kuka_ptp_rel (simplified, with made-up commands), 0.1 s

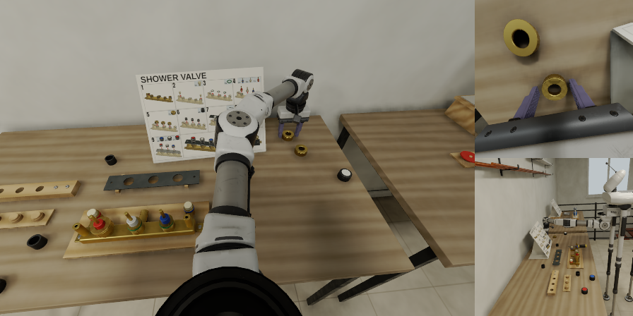R joints 1 93 99 47 82 86 133, 870 -279 21, 0 0 -100, 0 100 0, 59. Torso joints 594. Base. Head -6 47. Camera 249 -8 565, 68 -7 -73, -10 -100 0

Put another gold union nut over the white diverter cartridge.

PTP_REL {A1 0.03, A2 -0.08, A3 0.04, A4 -0.06, A5 0.03, A6 -0.07, A7 0.02}
